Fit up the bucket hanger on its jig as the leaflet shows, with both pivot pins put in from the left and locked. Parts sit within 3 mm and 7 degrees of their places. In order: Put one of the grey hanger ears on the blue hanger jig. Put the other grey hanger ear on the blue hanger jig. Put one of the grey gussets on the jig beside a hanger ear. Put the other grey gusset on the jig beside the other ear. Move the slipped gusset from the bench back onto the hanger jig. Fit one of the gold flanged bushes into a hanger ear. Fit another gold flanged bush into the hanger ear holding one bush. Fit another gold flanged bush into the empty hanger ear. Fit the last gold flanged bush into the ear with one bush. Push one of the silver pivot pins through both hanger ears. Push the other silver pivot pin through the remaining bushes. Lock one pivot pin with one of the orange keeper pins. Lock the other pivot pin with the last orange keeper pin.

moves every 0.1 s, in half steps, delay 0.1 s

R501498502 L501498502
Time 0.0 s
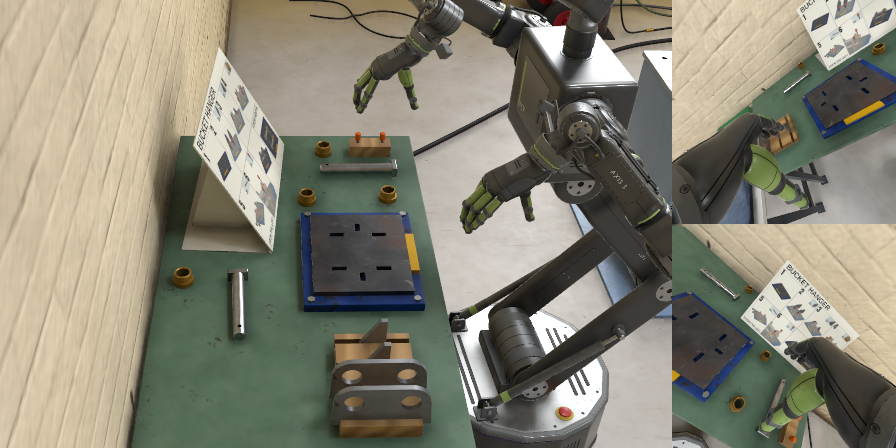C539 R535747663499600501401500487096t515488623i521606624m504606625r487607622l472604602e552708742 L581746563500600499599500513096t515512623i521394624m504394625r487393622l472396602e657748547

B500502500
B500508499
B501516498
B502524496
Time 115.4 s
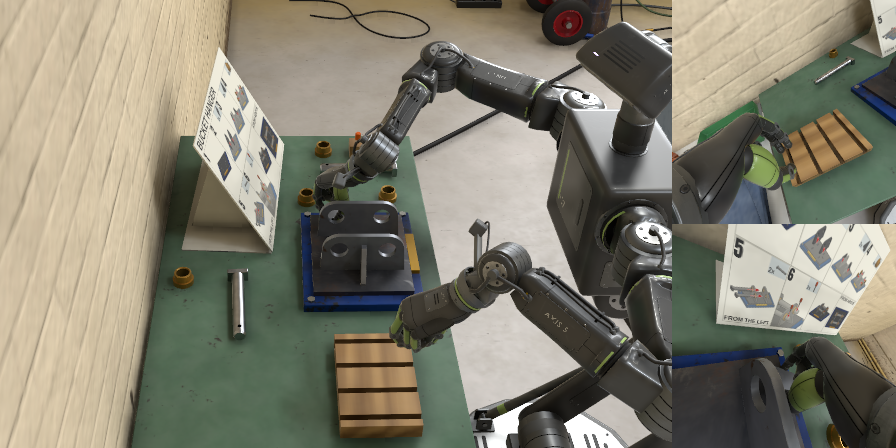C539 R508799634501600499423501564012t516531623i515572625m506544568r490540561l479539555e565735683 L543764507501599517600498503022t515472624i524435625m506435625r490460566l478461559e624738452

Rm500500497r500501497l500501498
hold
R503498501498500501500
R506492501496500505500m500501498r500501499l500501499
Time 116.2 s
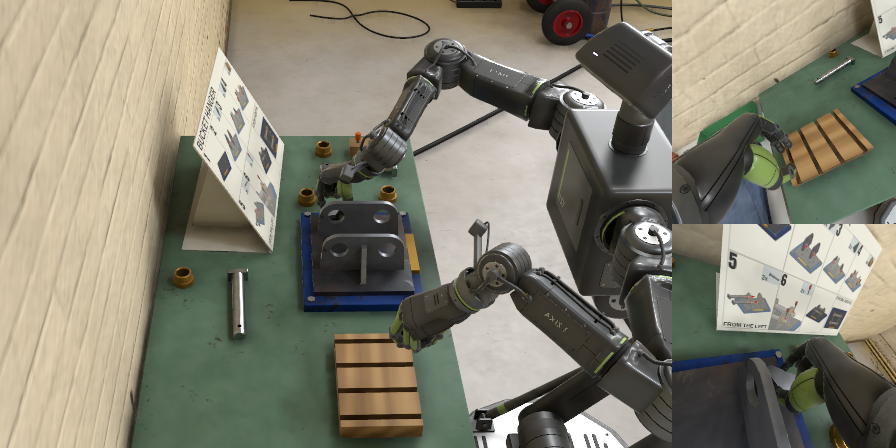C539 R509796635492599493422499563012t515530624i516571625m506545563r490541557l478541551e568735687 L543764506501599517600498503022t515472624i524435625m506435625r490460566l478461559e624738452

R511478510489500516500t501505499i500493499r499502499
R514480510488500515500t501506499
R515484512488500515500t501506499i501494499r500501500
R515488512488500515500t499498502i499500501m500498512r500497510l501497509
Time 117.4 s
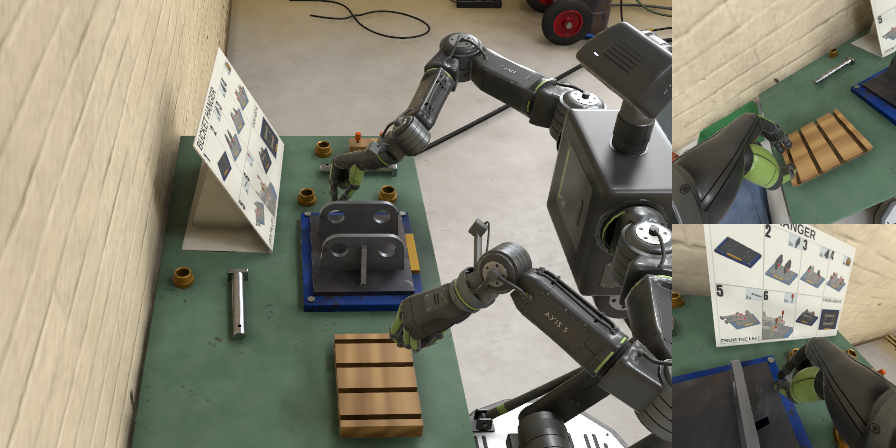C539 R512791637475595480423493564000t515541624i516556626m506543574r490540566l479539560e577736698 L543764507501599517600498503022t515472624i524435625m506435625r490460566l478461559e624738452

R498500516504502495500t500477500i499520499
R497502528508502490500t500475500i499522500
R494502539510502486500i499515500
R494502547512504485500
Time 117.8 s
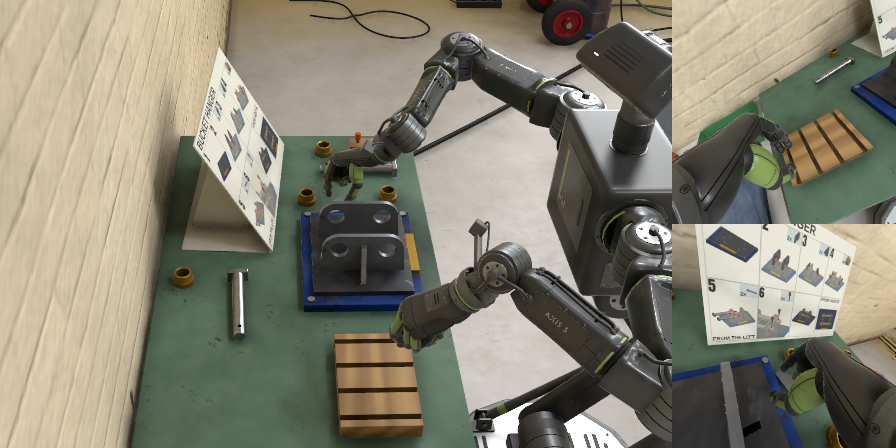C539 R511791641479597484424495564024t515520625i515575626m506543574r490540566l479539560e578736699 L543764507501599517600498503022t515472624i524435625m506435625r490460566l478461559e624738452

R494504549512504485500
R494504549512502485500
R493504548512502482500
R491502546514504484500e498486497
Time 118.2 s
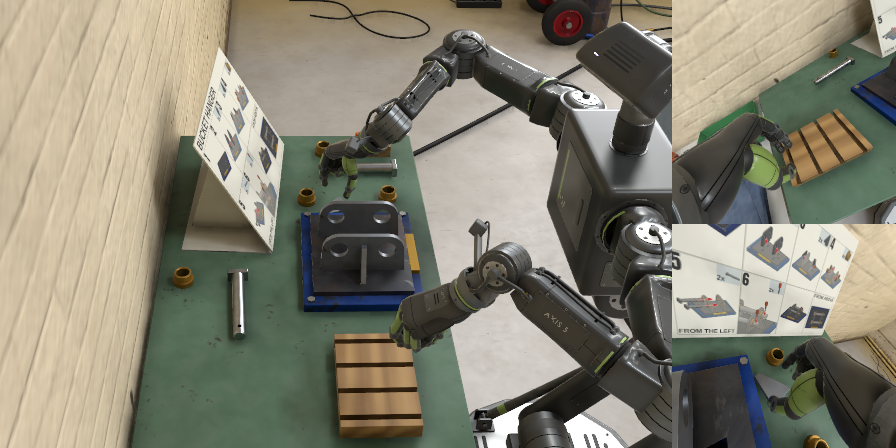C539 R510792652491599493425498566030t515515625i515578626m506543574r490540566l479539560e579735700 L543764507501599517600498503022t515472624i524435625m506435625r490460566l478461559e624738452

R494502539511502488500
R497500528506502491500
R500500514504502495500
hold
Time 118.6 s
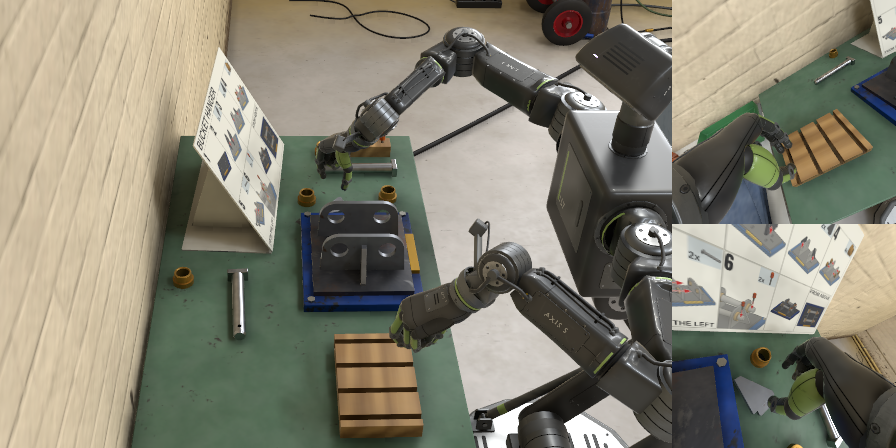C539 R509793660500600500426500567030t515515625i515578626m506543574r490540566l479539560e579733699 L543764507501599517600498503022t515472624i524435625m506435625r490460566l478461559e624739453

hold
hold
hold
R507506496500508500500t500498500i500503500
R511514488500516500500
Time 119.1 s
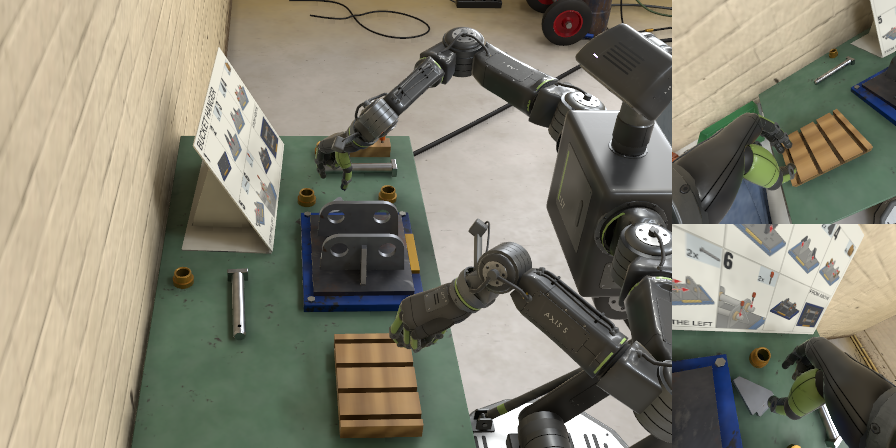C539 R509794660500600500427500568030t515515625i515578626m506543574r490540566l479539560e578733699 L543764507501599517600498503022t515472624i524435625m506435625r490460566l478461559e624739453

R515522483497522499500
R518526479497526499500
R515528483500522500500
R511528491500514500500
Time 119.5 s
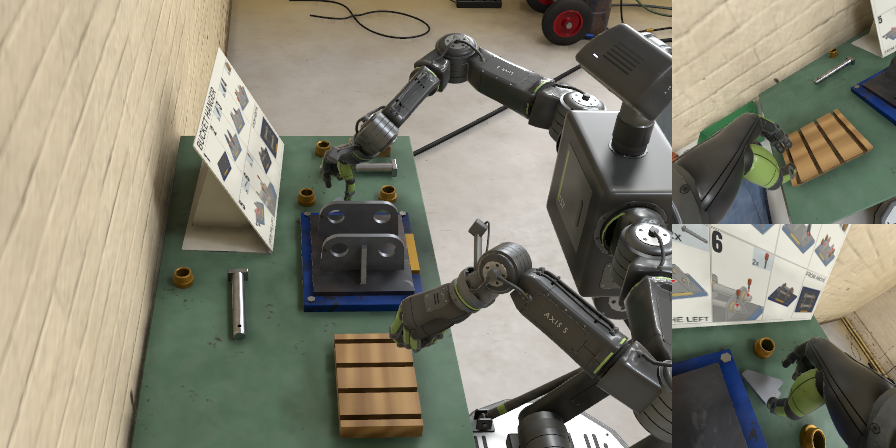C539 R512799656500600499439501579033t515513625i515580626m506543574r490540566l479539560e575735696 L543764507501599517600498503022t515472624i524435625m506435625r490460566l478461559e624739453

R505526497
R503524501
R503520501
R503516501
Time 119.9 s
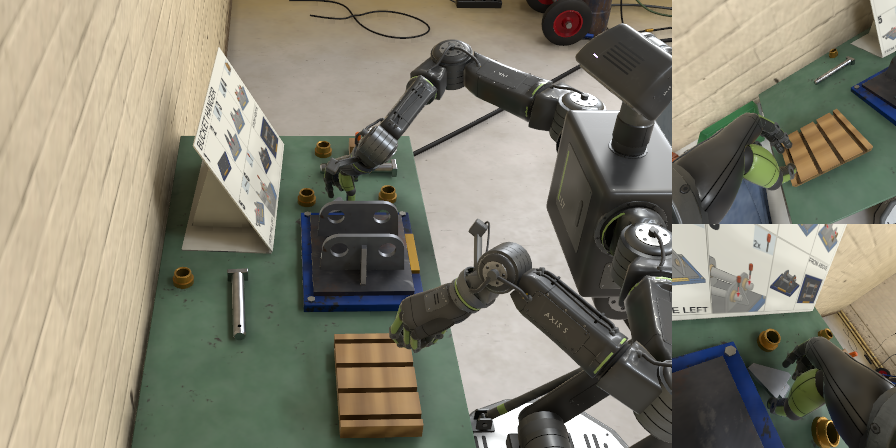C539 R513805655500600499442501582034t515513625i515580626m506543574r490540566l479539560e573738694 L543764507501599517600498503022t515472624i524435625m506435625r490460566l478461559e624739452

hold
R501500502
hold
hold
hold
Ri501500499
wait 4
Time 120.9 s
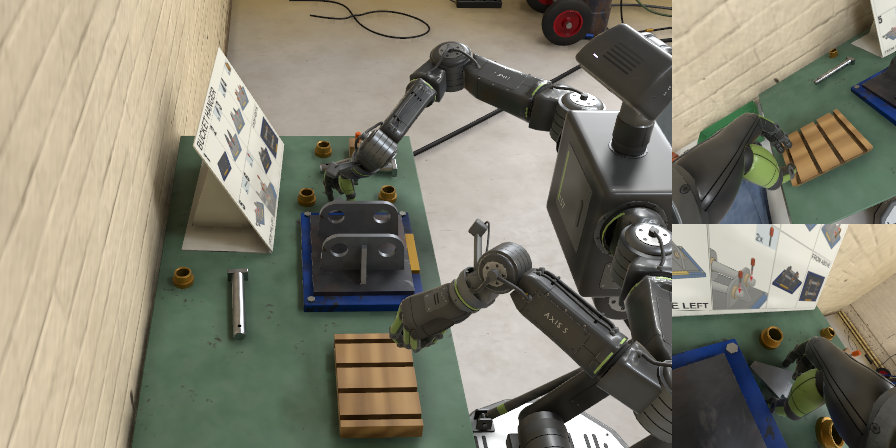C539 R513807655500600499442501582034t515513625i516580625m506543574r490540566l479539560e572740693 L543764507501599517600498503022t515472624i524435625m506435625r490460566l478461559e624739453

R503500501
Ri499500501
hold
hold
R502502503499502498500
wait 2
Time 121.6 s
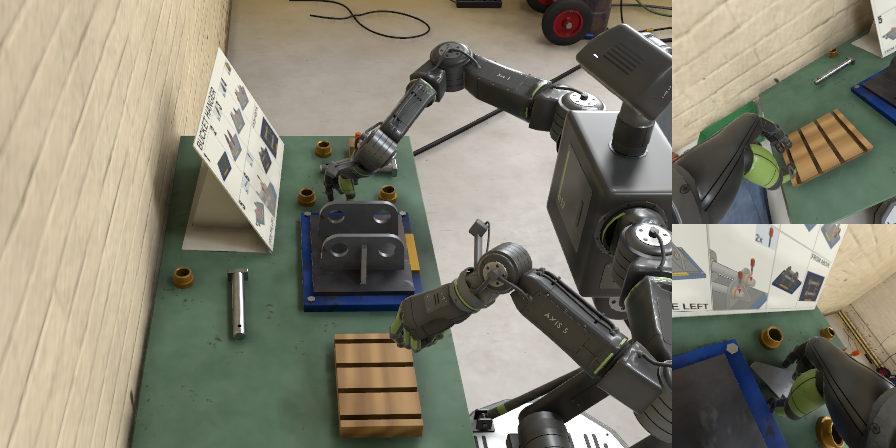C539 R512806655500600499443501582033t515513625i515580626m506543574r490540566l479539560e572740693 L543764506501599517600498503022t515472624i524435625m506435625r490460566l478461559e624739452

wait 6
R503502501503500501500i500501499
R504504500507500503500
R504504500505500504500
hold
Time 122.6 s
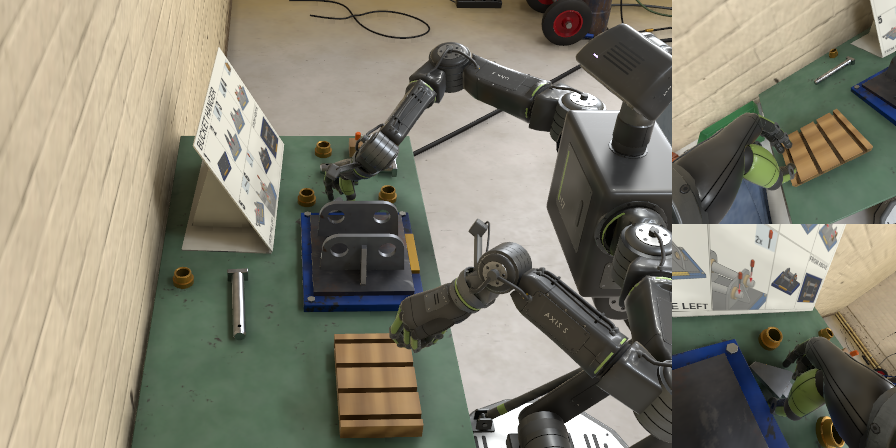C539 R513806655499600502443498582034t515513625i515581625m506543574r490540566l479539560e572740693 L543764507501599517600498503022t515472624i524435625m506435625r490460566l478461559e624739453

R503502501i500500501
hold
R501502502
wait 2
Rt500505500i500495500
hold
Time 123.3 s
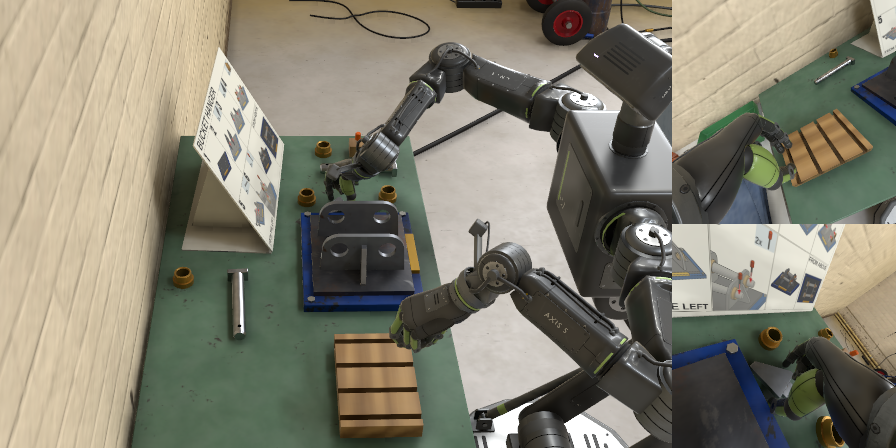C539 R513806655498600502443497582033t515513625i515581626m506543574r490540566l479539560e572740693 L543764507501599517600498503022t515472624i524435625m506435625r490460566l478461559e624739453

Ri500495500
Rt500505500i500494500
Ri500499500
Rt500505500
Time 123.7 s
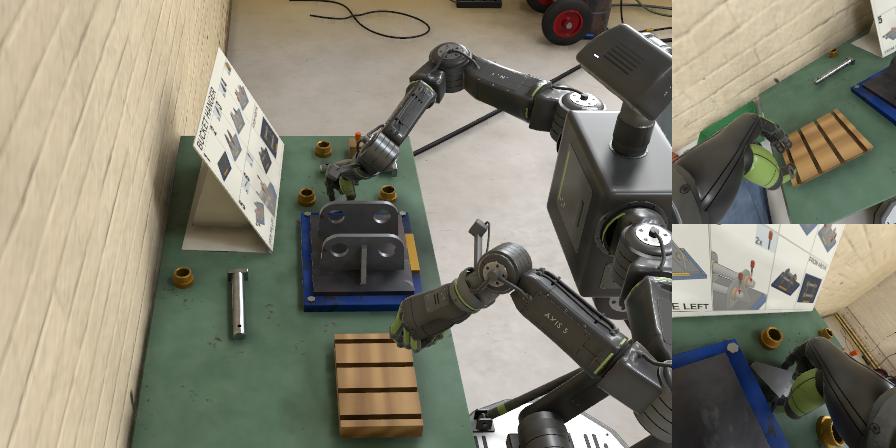C539 R513806655498600502443497582028t515516625i515574626m506543574r490540566l479539560e572740693 L543764506501599517600498503022t515472624i524435625m506435625r490460566l478461559e624739453

R502500503t500505500
Rt500506500
Rt500502499i500497499
Rt500506499i500492499m500500499r500500499l500500499
R501502502t501510498i501488498m500500497r500500497l501500497
Rt501512498
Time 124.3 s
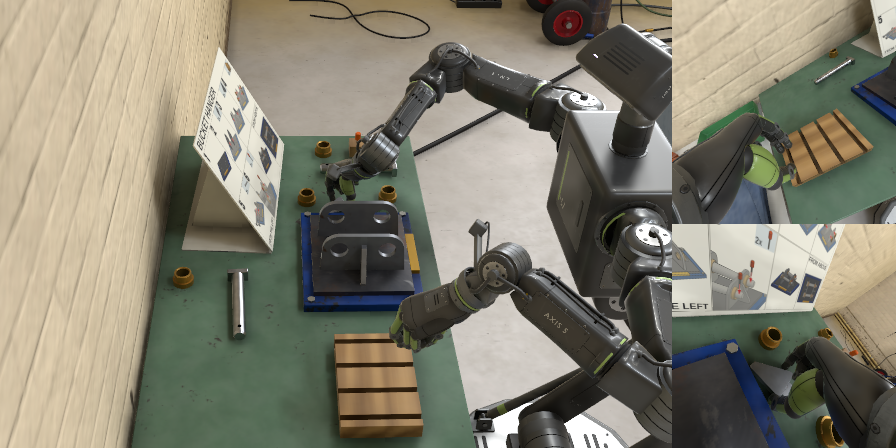C539 R513806655498600502443497582026t515518624i515574625m506543574r490540566l479539559e572740693 L543764506501599517600498503022t515472624i524435625m506435625r490460566l478461559e624739453

Rm500500497r500500497
Rm500500497r500500497l501500497
Rm500500497
Rm500500497r500500497
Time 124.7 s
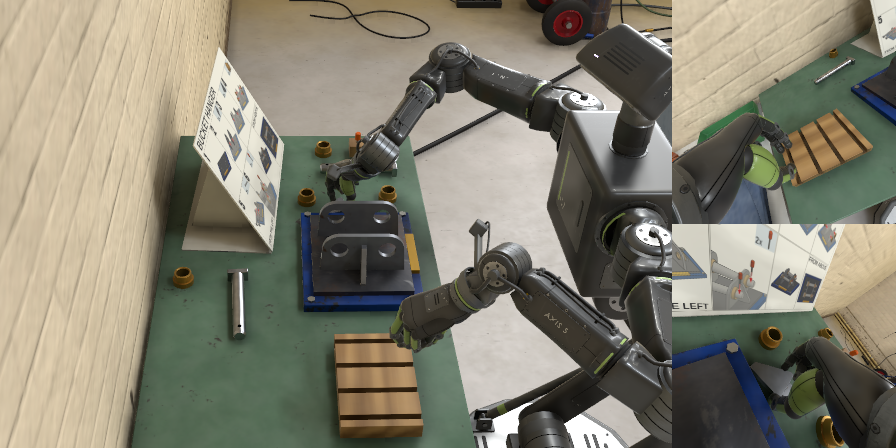C539 R513806655498600502443497582024t515519624i515573625m506543570r490540562l479539556e572740693 L543764506501599517600498503022t515472624i524435625m506435625r490460566l478461559e624739453

Rm500500497r500501497l500500498
R502500503
R504500507500494500500m500500497r500501497l500501498
R506500513501488502500
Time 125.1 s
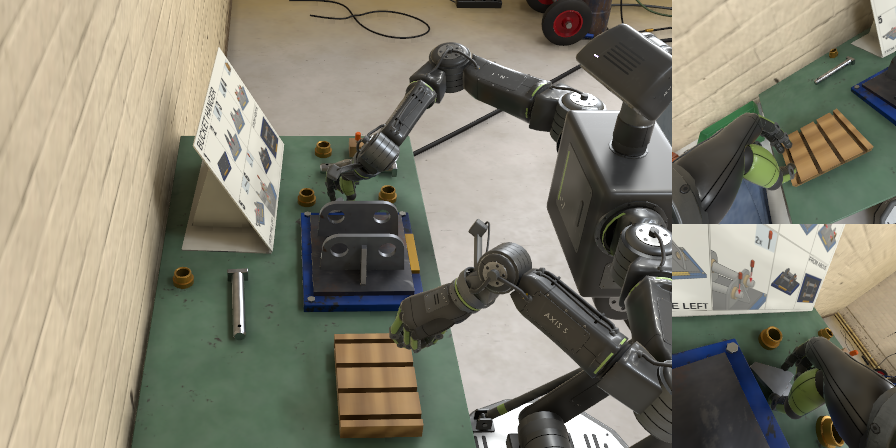C539 R513806655498600502442497582024t515519624i515573625m506543566r490540559l479539553e572740693 L543764506501599517600498503022t515472624i524435625m506435625r490460566l478461559e624739453

R507500519501484502500
R509500521500480500500t499511498m500501498r500501499l500501499
R509500521500476500500
R508498516500476500500e524494523
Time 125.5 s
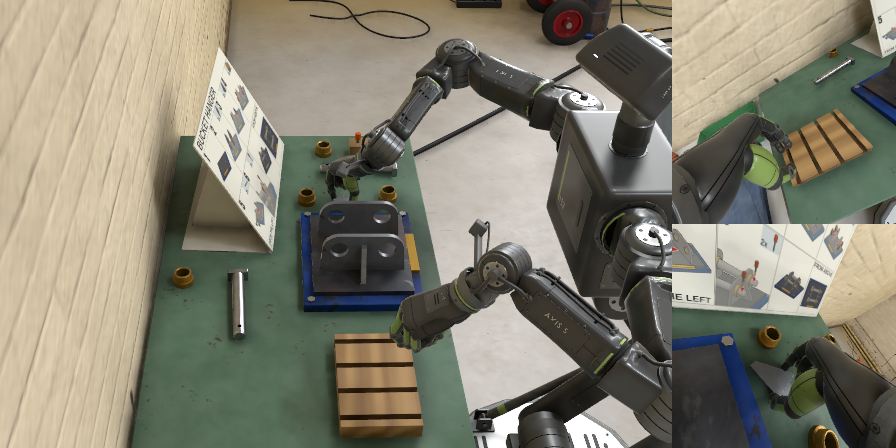C539 R514806658498600502432497573024t516519624i515573625m506544563r490541557l479541552e576740697 L543764507501599517600498503022t515472624i524435625m506435625r490460566l478461559e624739452

R507498515501476502500r499501499l500501499e525492520
R505498511501474502500t499509499i501491499m500501500
R506498510500474500500t500505499i501495499m500500501r500501500l500501500
R506498510500476500500t499506499i501493499m500500502r500500501l501500501
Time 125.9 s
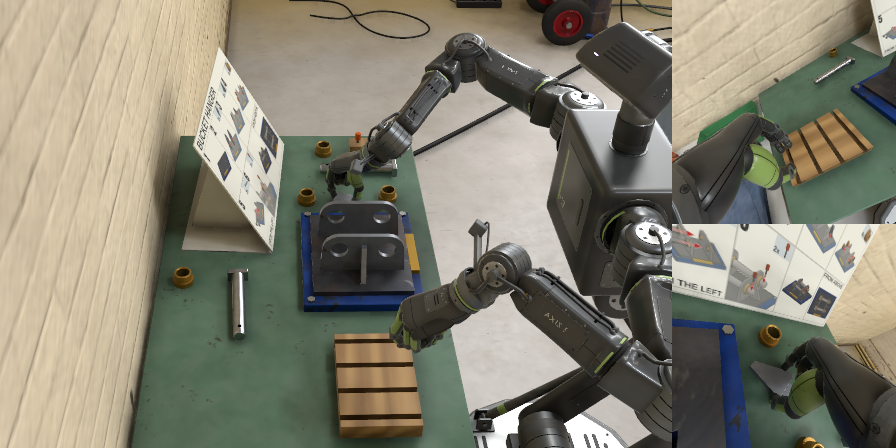C539 R515806661498600502419497559025t516519624i515573626m506545563r490542556l478542551e582738702 L543764507501599517600498503022t515472624i524435625m506435625r490460566l478461559e624738452

R505498511500476500500t499505499i500495499m500499503r500500502l501499502
R505498511500474500500r500499503l501499503
R505498508501474502500m500500502
R505498508499476503500m500500502
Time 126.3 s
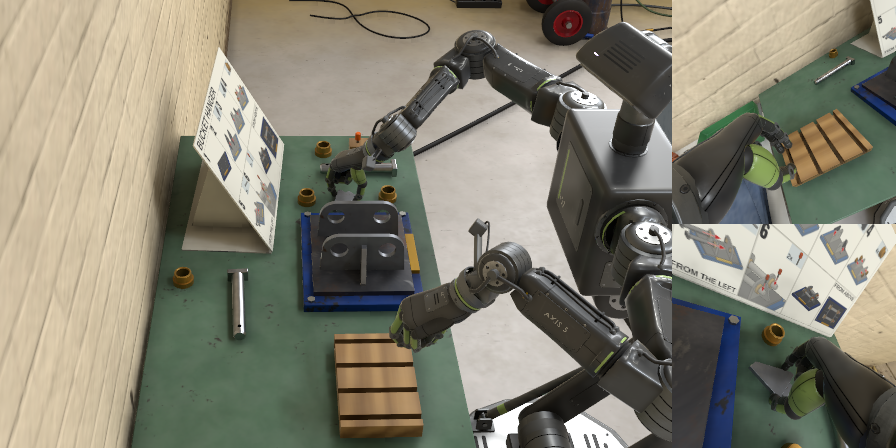C539 R516807663498600502410497543025t515518624i515573625m506544566r490542559l479541553e588739707 L543764507501599517600498503022t515472624i524435625m506435625r490460566l478461559e624738452

R504498507498480501500
R504498507500484500500t499507499i501493499
Rt499508499i501492499m500500499r500501499l500500499
Rt499509499i501491499m500500498r500501498
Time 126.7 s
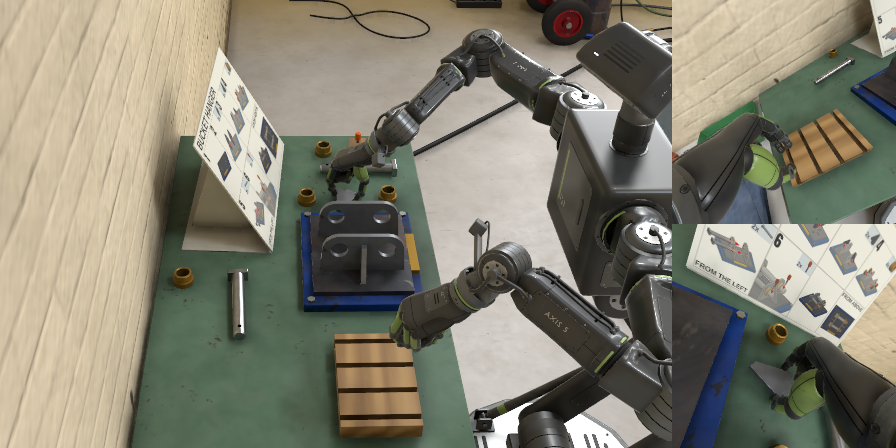C539 R516807664497600501405497530025t515519624i515573625m506544567r490541559l479541554e593739710 L543764507501599517600498503022t515472624i524435625m506435625r490460566l478461559e624738452

Rt500510499m500500497l500501498
Rt500507499i501494499
Rt500504500i501496500m500500499l501500500
Rt500501500i500499500m500500501l500499501
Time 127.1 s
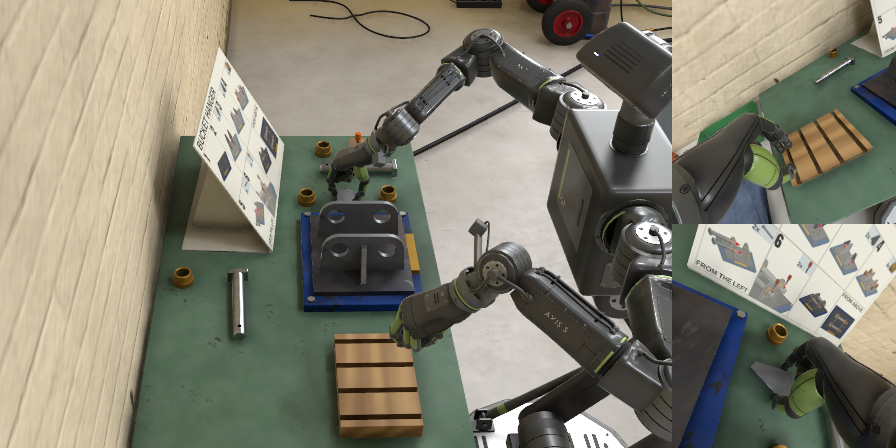C539 R516806664497600501405497530025t515519624i515573626m506544564r490542558l478542552e593739710 L543764507501599517600498503022t515472624i524435625m506435625r490460566l478461559e624738452

Rt500499500i500501500r500500501
Rt500497500i500503500
Rt500495500i500504500
hold
hold
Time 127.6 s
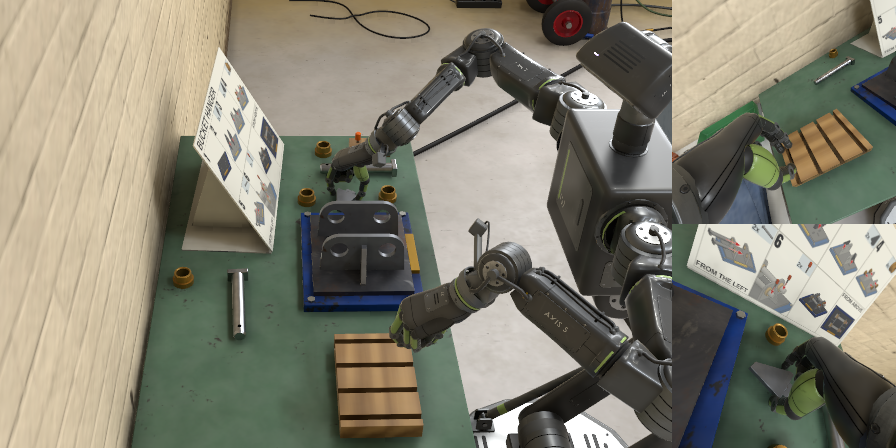C539 R516806664497600501405497530030t515515624i515577626m506544566r490542559l478541553e593739710 L543764507501599517600498503022t515472624i524435625m506435625r490460566l478461559e624738452

Rt500497500
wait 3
R500498496
R498498489
R495496484
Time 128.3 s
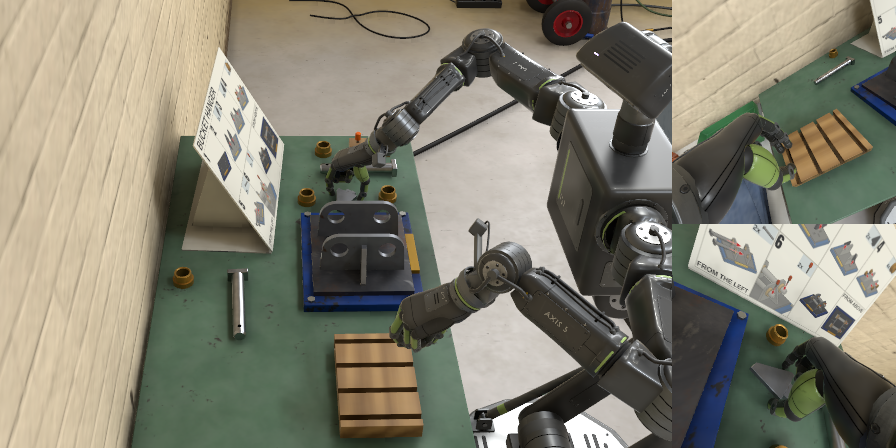C539 R516806663497600501405497530034t514512624i515578626m506544566r490542559l478541553e593739710 L543764507501599517600498503022t515472624i524435625m506435625r490460566l478461559e624738452

R494496483t500501500
R492496484t500502500i500501500m500500503r500500502l500500502
R494496487m500500506r500499504l501499504
R498496494m500500506r500499504
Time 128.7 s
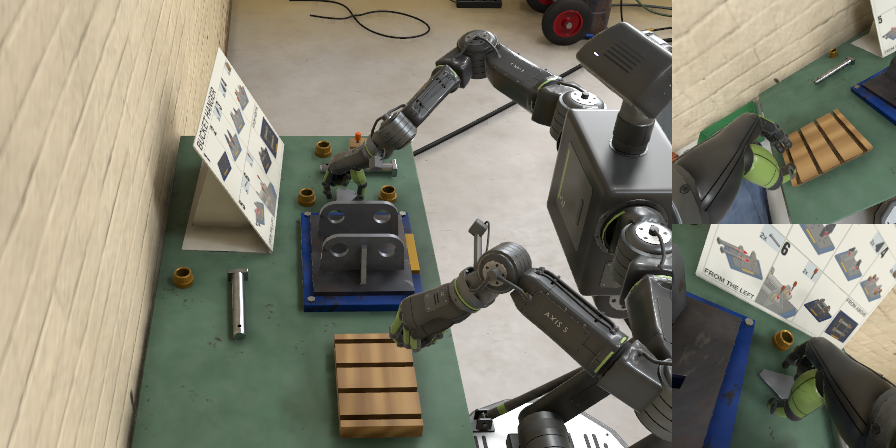C539 R514806660497600501405497530033t515513624i515579626m506544567r490542560l478541554e589739708 L543764507501599517600498503022t515472624i524435625m506435625r490460566l478461559e624738452

Rm500500505r500499504l501499504
Rr500499503
Rm500500502r500500502l500500502
Rr500500502l500500501
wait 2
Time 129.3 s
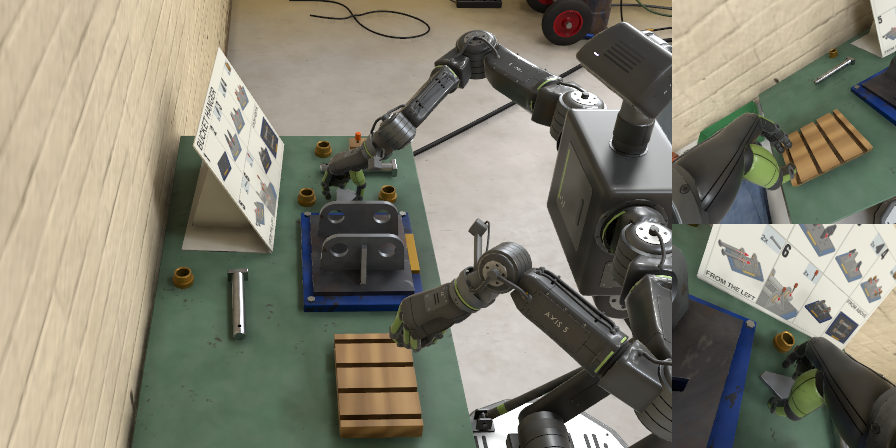C539 R514806659497600501405497530033t515514624i515579626m506544574r490541566l479539559e588739707 L543764507501599517600498503022t515472624i524435625m506435625r490460566l478461559e624738452

R503500501t500503500i500497499
R505504504500502500500t501507500i501492499m500500498r500500498l500500499
R505504504t500502500i500497500m500499500r500499500l501500500
R504504502499502498500t500506499i500494499m500500499r500500499l500500499
Rt499500500i500503500m500500501r500500501l500500501
